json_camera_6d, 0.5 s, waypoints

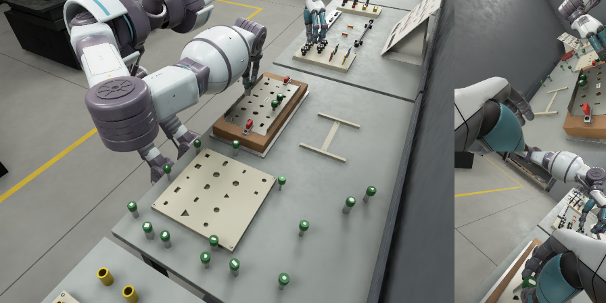R 77 -253 1067, 0 70 72, 34 -67 66, 13, tips 22 41 153, 34 75 155, 9 75 155. L 358 -474 1224, 7 93 37, -14 -35 92, 50, tips 21 -23 154, 30 -93 154, 6 -93 154. Base. Camera 1567, 0 -70 -71
{"right": {"position": [0.077, -0.253, 1.067], "rotation": [-0.941, -0.245, 0.233, 0.338, -0.673, 0.658], "gripper": 0.013, "thumb": [0.022, 0.041, 0.153], "index": [0.034, 0.075, 0.155], "middle": [0.009, 0.075, 0.155]}, "left": {"position": [0.358, -0.474, 1.224], "rotation": [-0.987, 0.121, -0.108, -0.144, -0.353, 0.925], "gripper": 0.050, "thumb": [0.021, -0.023, 0.154], "index": [0.030, -0.093, 0.154], "middle": [0.006, -0.093, 0.154]}, "base": [0.000, 0.000, 0.000]}

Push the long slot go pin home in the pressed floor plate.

{"right": {"position": [0.109, -0.270, 1.114], "rotation": [-0.782, -0.443, 0.439, 0.623, -0.576, 0.530], "gripper": 0.000, "thumb": [0.023, 0.057, 0.148], "index": [0.033, 0.067, 0.152], "middle": [0.008, 0.067, 0.151]}, "left": {"position": [0.358, -0.474, 1.225], "rotation": [-0.987, 0.121, -0.108, -0.144, -0.352, 0.925], "gripper": 0.049, "thumb": [0.021, -0.023, 0.154], "index": [0.030, -0.093, 0.154], "middle": [0.006, -0.093, 0.154]}, "base": [0.000, 0.000, 0.000]}
